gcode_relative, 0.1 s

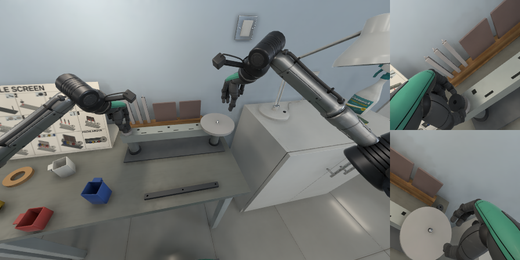R 595 -205 242, 0 0 -100, 100 -2 0, 42, tips 15 18 124, 24 76 125, 6 76 125, -10 40 66, -21 39 60. L 600 193 159, 0 0 -100, -100 2 0, 19, tips 17 -25 124, 14 -74 125, 7 -45 69, -10 -41 62, -22 -41 57. Base. Head -8 30. Camera 179 -12 493, 74 -12 -66, -14 -99 3

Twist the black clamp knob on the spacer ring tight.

T2 G91 G1 X0.0 Y0.0 Z0.0 A0.0 B0.0 C0.0 S0.0
T2 M100 (thumb) -2.0 -2.1 -0.4
T2 M100 (index) 0.6 2.3 -0.2
